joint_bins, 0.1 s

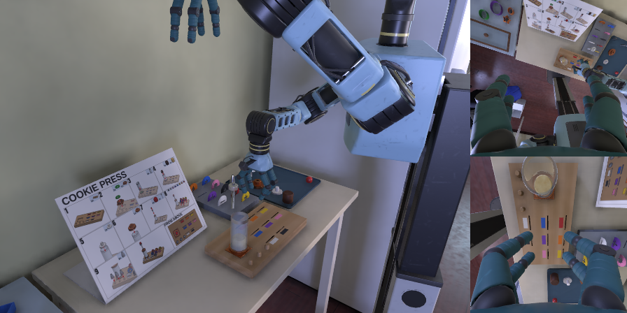R joints 42 24 -72 108 47 -97 92, 360 -35 187, 1 1 -100, 95 -31 1, 45, tips 19 -31 131, 19 31 131, -19 31 131, -19 -31 131. L joints 136 35 -100 76 -56 115 -44, 449 195 669, 0 0 -100, 0 -100 0, 112, tips 19 66 131, 19 -66 131, -19 -66 131, -19 66 131. Torso joints 887. Base. Camera 119 920 745, 28 -87 -41, -95 -32 2

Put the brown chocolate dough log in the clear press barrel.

122 145 131 139 129 133 124 104 128 128 128 128 128 128 128 128 128 128 128 128 128 128 128 128 128 128 128 255 128 128 128 128 128 128 128 128 128 128 128 128 128 128 128 128
